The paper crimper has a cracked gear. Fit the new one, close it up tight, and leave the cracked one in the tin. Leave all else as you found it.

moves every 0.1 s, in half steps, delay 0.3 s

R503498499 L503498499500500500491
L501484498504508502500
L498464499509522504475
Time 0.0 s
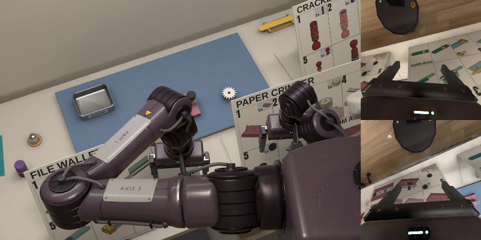C559 R560835432500600500400500493110e621813373 L494836413500600500400500493110e446753360

L492438503514530504500
L484416508514532504464
L468412515514530504500
R502500496 L453420524514530504477
L437440530513532505500
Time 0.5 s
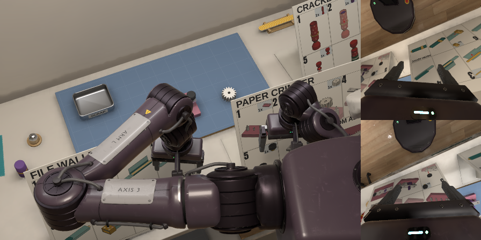C559 R560835432500600500400500493110e621813373 L490821415498599510401497516069e444744355

L423464533513532505490
L429482531514532504500
L444490524514532504500
L468494515510522502500
L490496504
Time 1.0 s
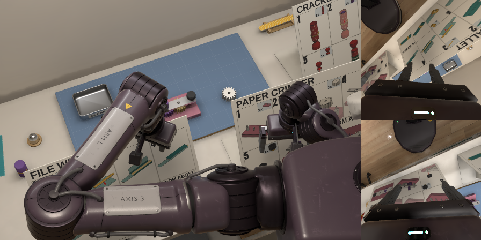C559 R560836432500600500400500493110e621813373 L473809422499598522410490542044e447725341

L503498499502502501500
hold
hold
B499501497
B498504488
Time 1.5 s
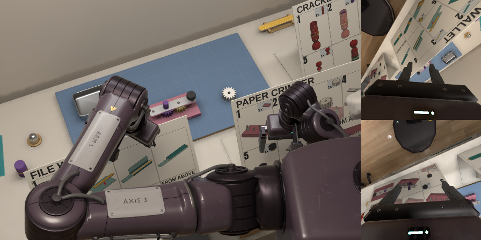C559 R560835432500600500400500493110e621813373 L469809425501596527415487550044e448721338

L502498496 B497509476
B495513464
B493517453
B492520444
B491523437
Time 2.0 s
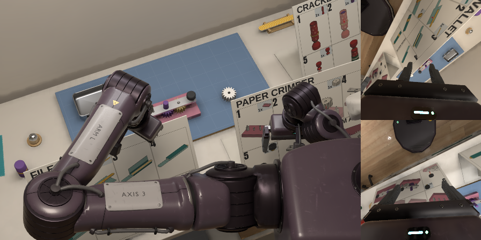C559 R564836431500600500400500502110e620813368 L473809432503596526419487557044e445721345

B490525432
B490526427
B490527425
B490527425
B491526427
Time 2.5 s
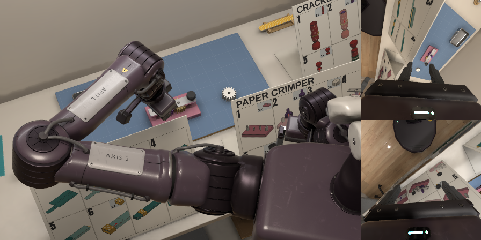C559 R573835426500600500403500525110e613813352 L484809448509596525434487574044e438721372

B491525430
B491523436
B492520444
B493516453
B495513464
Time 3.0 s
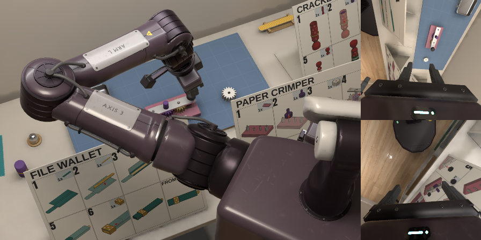C559 R583836419500600500414500550110e600813336 L503809464515596521457487589044e438722404

B497509475
B498505487
hold
hold
R501498496
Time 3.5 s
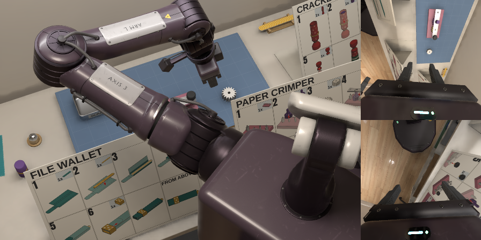C559 R586836415500600500420500561110e594813330 L513809469518596519469487594044e441722418

hold
hold
hold
L494502506499514503500
L486504515498528507500
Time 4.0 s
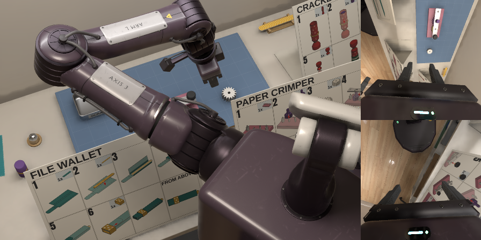C559 R586835415500600500420500560110e594813330 L513809469518596520468487594044e441721418

L480506523499532509500
L475508533498532507500
L472508543498532507500
L472506549499534509500
L477504550501534508500
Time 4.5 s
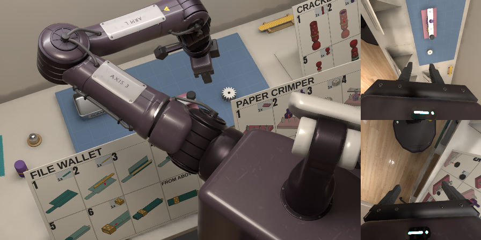C559 R586835415500600500420500560110e594813330 L508811477517598513494488599044e442723421

L485506543501532508500
L488514533499532509500
L487526525499532509500
L489542518499532509500
L490554514499532509500
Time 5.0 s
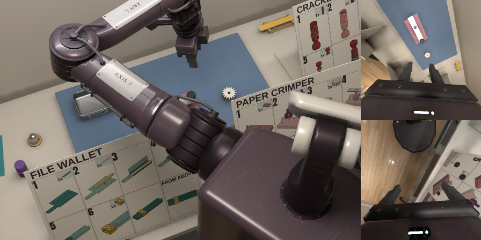C559 R586835415500600500420500560110e594813330 L503814488513599507524490597044e446735429

L492558509499532509500
L493556504499532509500
L497548503500532506500
L498538501500532506500
L497528499499532509500e520520515
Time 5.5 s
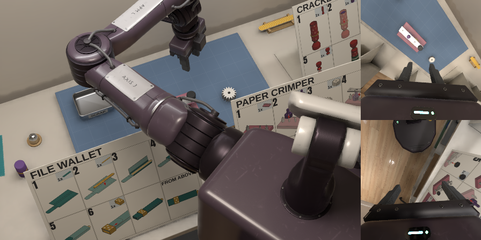C559 R586835415500600500420500560110e594813330 L500828493506600502553495585044e451749435

L496518499499530509500
L497508499499518504500
L499502496501506502500
hold
hold
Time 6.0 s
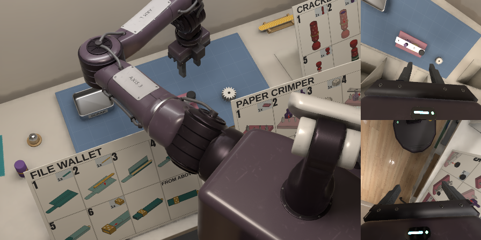C559 R586835415500600500420500560110e594814330 L499836494500600499574500567044e455753437

hold
hold
L501496496
L500496494
L500496494
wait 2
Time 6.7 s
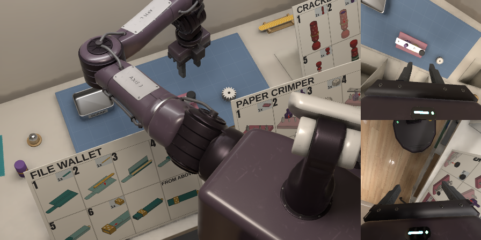C559 R586835415500600500420500560110e594814331 L499836493500600500574500567044e455753437

hold
R501508497 L501506497
R501522497e499518503 L501520497e504524501
R501536496e499536504 L499536496e503542501
R501546496e501544502 L499546496e503550501
R499548498e501542502 L501548497e504548501
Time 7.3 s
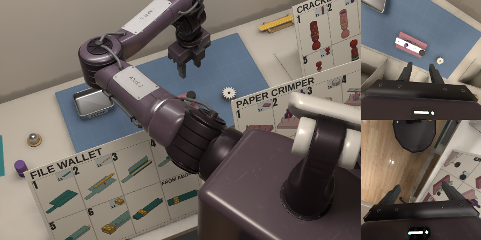C559 R586839415500600500420500560110e594815330 L499839493500600500574500567044e455755437

R499546498e499540503 L501544497e505546503
R501540497e499540504 L501538497e503544501
R501538497e499540504 L501536496e503544501
R501540497e499540504 L501538496e503544501
R501540496e499540504 L501538497e503544501
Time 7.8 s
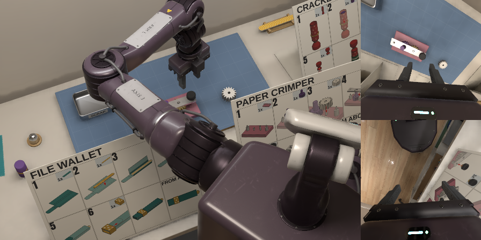C559 R586851415500600500420500560110e594827330 L499851493500600500574500567044e455767437

R501536496e500540506 L501536497e503544501
R499526498e501538508 L499526496e503542501
R499514498e501524508 L499512496e503526501
hold
hold
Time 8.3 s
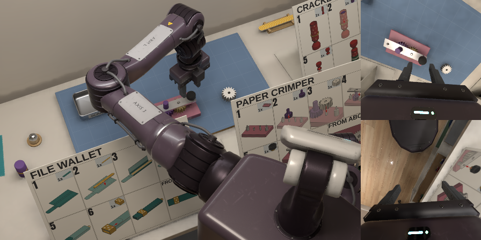C559 R586862415500600500420500560110e594838330 L499862493500600500574500567044e455778437

hold
R501500497
L501500497500500500496
L504508501
L508518504
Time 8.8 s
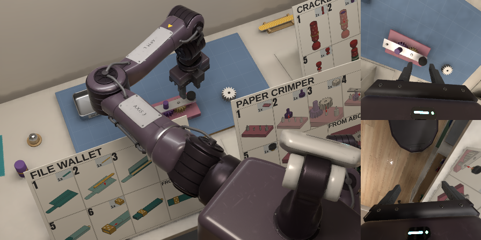C559 R586862415500600500420500560110e594839330 L499862493500600500574500567044e455779437

L508526504500500500506e513510508
L503530501
L502524499
L501518496502500499478
L499510496
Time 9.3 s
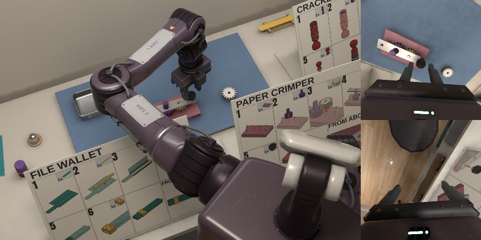C559 R586862415500600500420500560110e594839330 L501868494500600499574500567040e457781439

L499504496
hold
L501500497
hold
hold
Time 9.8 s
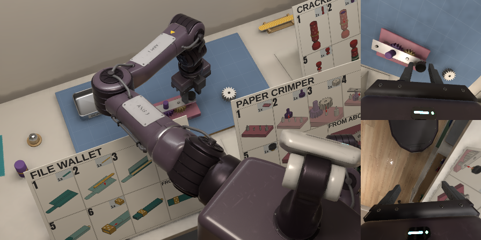C559 R586862415500600500420500560110e594839330 L500871494500600500574500567027e457782438

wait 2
L501500497500458500500
L501500497500414500500
L501500497500400500500
L499500498500400500500
L499500498500400500500
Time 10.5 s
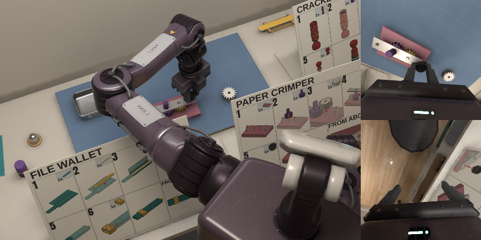C559 R586862415500600500420500560110e594839330 L500871494500600500558500582027e457783438

L499500498500400500500
L501500497500400500500e503500503
L501500497500398500500e504496505
L501500497500398500500
L501500497500400500500
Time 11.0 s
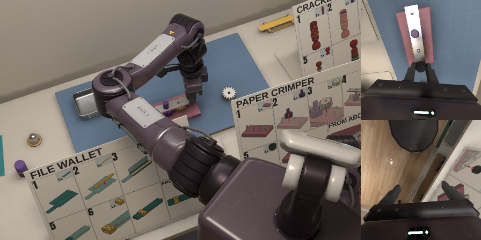C559 R586862415500600500420500560110e594840330 L501871494500600500458500591027e457783438

L501500497500400500500
L501500497500406500514e503500503
L501500497500434500509
L501498497500472500500
L503498497500530500500
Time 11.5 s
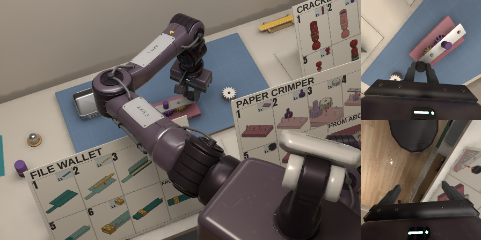C559 R586862415500600500420500560110e594840331 L500871494500600500404500527027e457783438

L501498496500582500500
L500498494500604500500
L499496496500608500500
L499498498500610500500
L499498498502610499500
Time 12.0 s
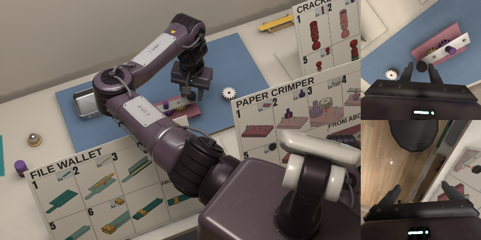C559 R586862415500600500420500560110e594840331 L501871494500600500416500554036e457782439

L501498497502608499500
L501498496500608500500
L501498496500608500500
L499498496501610502500
L499498498501610502500
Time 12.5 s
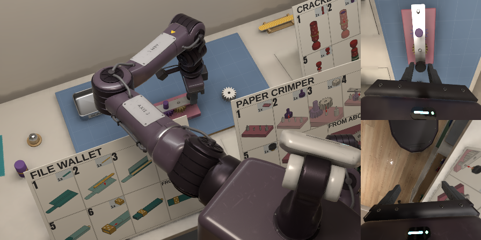C559 R586862415500600500420500560110e594840331 L501871494500600500494500600036e457781439

L501498497500608500500
L501498496500608500500
L501496497502608499500
L499496498502608499500
L499498496500608500500e504492505
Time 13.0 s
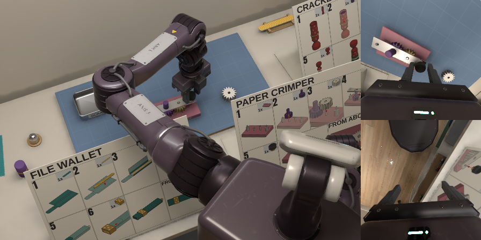C559 R586862415500600500420500560110e594840331 L501871494500600500584500555036e457781439

L499498498500608500500
L499498498500610500500
L499498496500608500500
L501498497500608500500
L501498497500608500500
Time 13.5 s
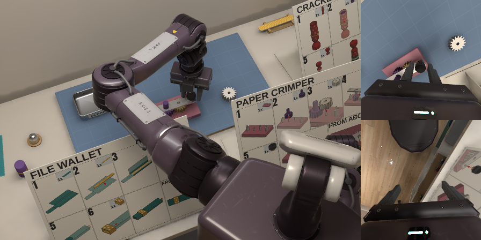C559 R586862415500600500420500560110e594840331 L501871494500600500590500455036e457779439

L501498497500602500485
L499496498502572499500
L499498496502530499500
L499498496500470500500
L501498496500418500500
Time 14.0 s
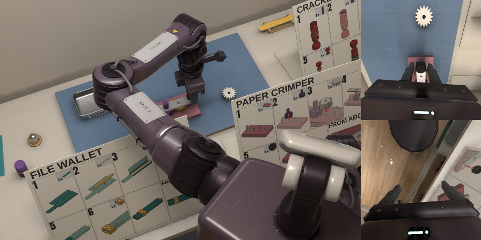C559 R586862415500600500420500560110e594840331 L501871494500600500512500401036e457778440

L501498497500394500500
L501498497500392500500
L501498497500392500500
L501498497500390500500
L501498497500390500500
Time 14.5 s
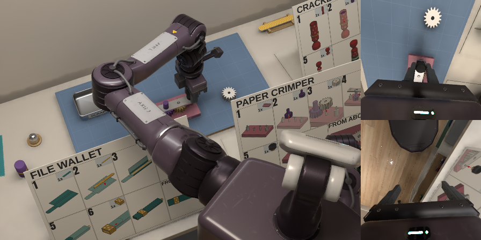C559 R586862415500600500420500560110e594840331 L501871494500600500562500422027e457779439

L501498497499392498500
L501498497499392498500
L501498497499392498500
L503498497499392498500
L503498497499390498500
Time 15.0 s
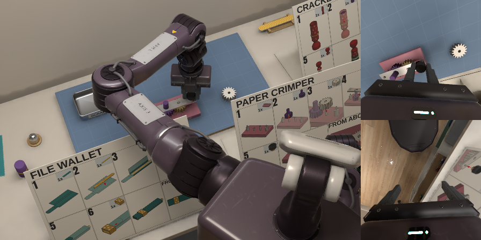C559 R586862415500600500420500560110e594840331 L500871494500600500599500514027e457780439

L503498497501390497500e503500501
L503498497501392497500e503498501
L503498497501392497500
L503498497502392499500
L501498497502392499500
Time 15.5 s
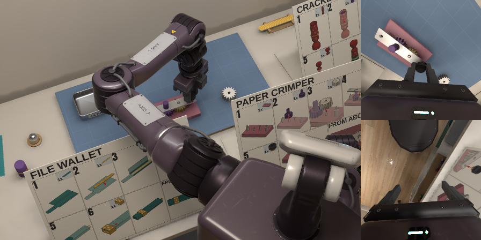C559 R586862415500600500420500560110e594839330 L500871494500600500528500596027e457781439

L501498497502390499500
L501498497502390499500
L501498497502392499500
L502498499502392499500
L502498499502398499514
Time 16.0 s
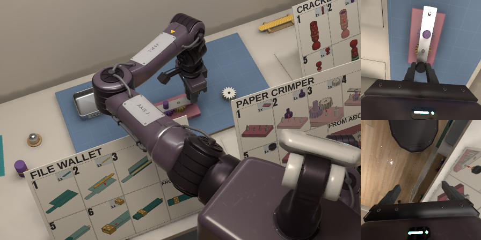C559 R586862415500600500420500560110e594839330 L500871494500600500439500579027e457782439

L501498497503428501509
L501498497503462501500
L501498497502484499500
hold
hold
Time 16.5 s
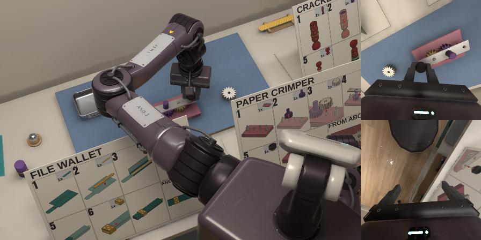C559 R586862415500600500420500560110e594839330 L501871494500600500400500506034e457783438

hold
hold
hold
L501498497501546502500
L501496497501592502500
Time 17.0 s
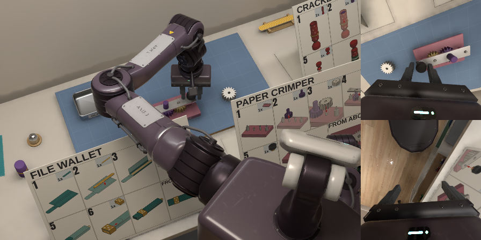C559 R586862415500600500420500560110e594839330 L501871494501600500400500502036e457783438

L499496498500608500500
L499498498500608500500
L501498497500608500500
L501496497500610500500
L499498496500610500500
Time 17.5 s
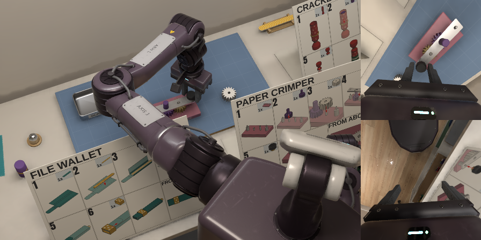C559 R586862415500600500420500560110e594839330 L501871494500600500437500578036e457782438

L499498498502608499500
L499498496502608499500
L501498496501608502500
L501498497501608502500
L501498497500608500500
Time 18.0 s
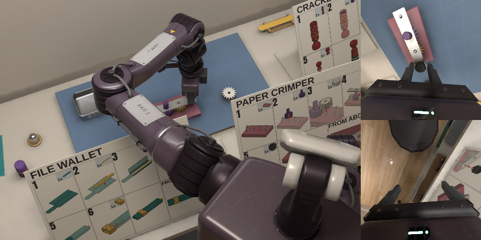C559 R586862415500600500420500560110e594839330 L500871494501600500536500593036e457781439

L501496497500608500500
L499496496500610500500
L499498496500608500500
L501498496502608499500
L501498497502608499500
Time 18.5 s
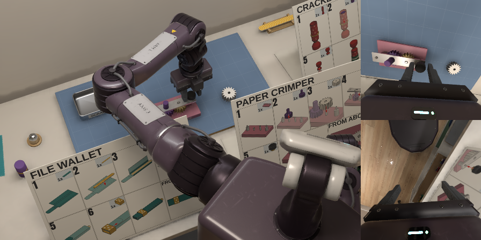C559 R586862415500600500420500560110e594839330 L501870495500600500597500526036e457780439

L499496498500608500500e504492505
L499498498500608500500
L499498498500608500500
L499500496500608500500
L501498497500602500485
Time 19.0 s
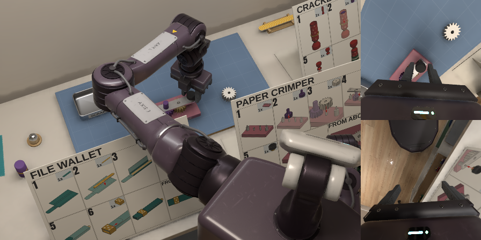C559 R586862415500600500420500560110e594839330 L501870495500600500571500430036e457778439

L501498497500572500500
L501498497500530500500
L501498497500470500500
L499498498502418499500
L499498498502394499500
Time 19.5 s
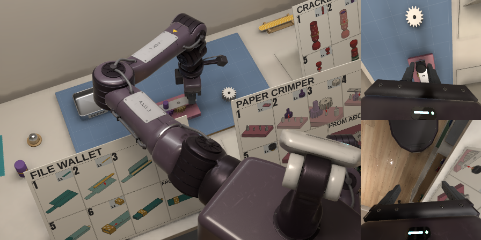C559 R586862415500600500420500560110e594839330 L501871494500600500509500400027e457778440

L499498498500390500500
L501496497500392500500
L501496496500392500500
L501498496500390500500
L501498496500390500500
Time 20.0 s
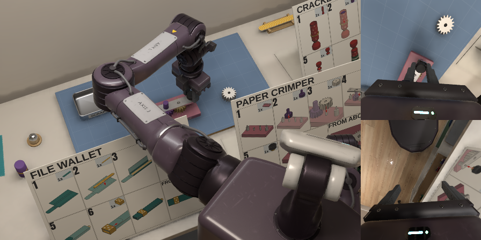C559 R586862415500600500420500560110e594839330 L501871494500600500588500453027e457779439

L501498496500392500500
L501498496500392500500
L503498497500390500500
L503498497500392500500
L503498497500392500500e506502504
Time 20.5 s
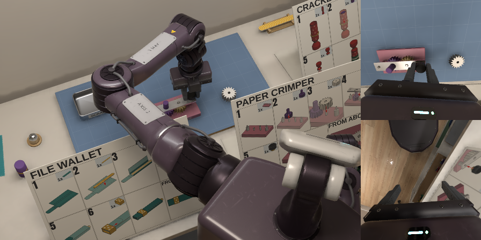C559 R586862415500600500420500560110e594839330 L500871494500600500585500553027e457780439

L503498497500392500500
L503498497500392500500
L503498497500390500500
L501498497500390500500
L502498499500392500500
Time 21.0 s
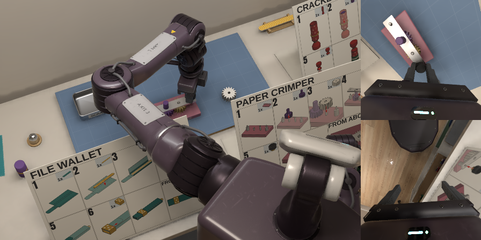C559 R586862415500600500420500560110e594839330 L500871494500600500497500600027e457781439

L504498499502392499500
L504498499502390499500
L504498499502392499500
L504498499502398499514
L502498499502428499509
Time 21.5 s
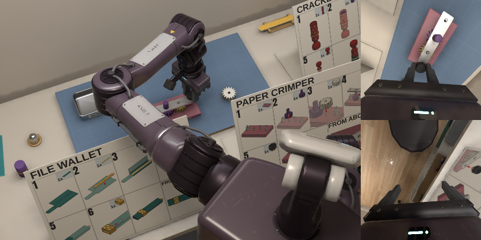C559 R586862415500600500420500560110e594839330 L500870494500600500412500547027e457782438

L502498499502470499500
L502498499502530499500
L501498497500582500500
L499496498500606500500
L499498496500610500500
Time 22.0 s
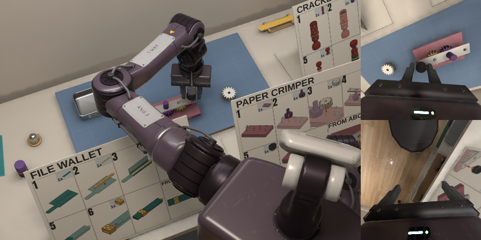C559 R586862415500600500420500561110e594839330 L501871494500600500402500518036e457783438

L499498496502608499500
L501498497502608499500
L501496497501608502500
L501496496501610502500
L499498496500610500500
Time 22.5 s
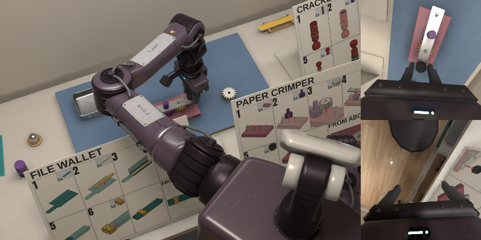C559 R586862415500600500420500560110e594839330 L501870494501600500474500597036e457782438

L499498498500608500500
L499498498502608499500
L499498498502608499500
L499498496500608500500
L501498496500610500500
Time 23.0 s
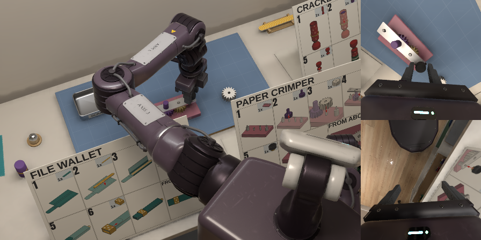C559 R586862415500600500420500560110e594839330 L500870495500600500570500571036e457781439

L501496497500610500500
L501498497500608500500e504492505
L501498497502608499500
L499496498502608499500
L499498496500608500500
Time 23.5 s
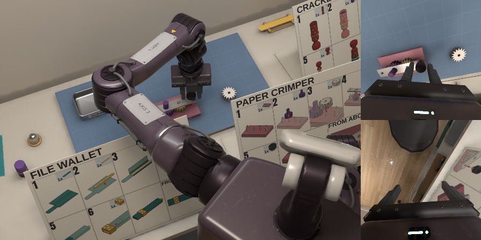C559 R586862415500600500420500560110e594840330 L501871494500600499599500485036e457779439

L501498497500608500500
L501498497500608500500
L501498496501602502485
L501498496500572500500
L499498498500538500500
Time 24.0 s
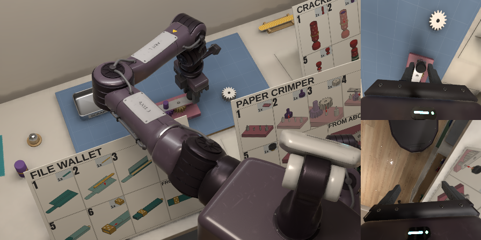C559 R586862415500600500420500560110e594840330 L501871494500600500528500404036e457778440

L499498498502516499500
hold
hold
hold
hold
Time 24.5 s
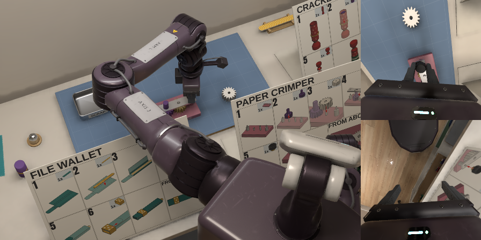C559 R586862415500600500420500560110e594840330 L501870494500600500501500400027e457778440

L501498497500454500500
L501498497500408500500
L501498497500392500500
L501498497500390500500
L501498497500392500500
L501498496500392500500
L501498496500392500500
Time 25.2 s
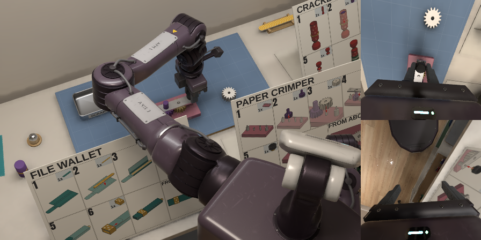C559 R586862415500600500420500560110e594840330 L501870494500600500570500429027e457779439

L501498496500392500500
L501498497500390500500
L501498497500390500500
L501498497500392500500
L501498496500392500500
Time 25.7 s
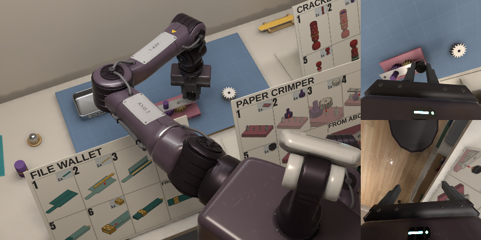C559 R586862415500600500420500560110e594840330 L500870495500600500597500524027e457780439

L501498497500390500500e503500503
L501498497500392500500
L501498497500392500500
L501498497500392500500
L501498497500390500500
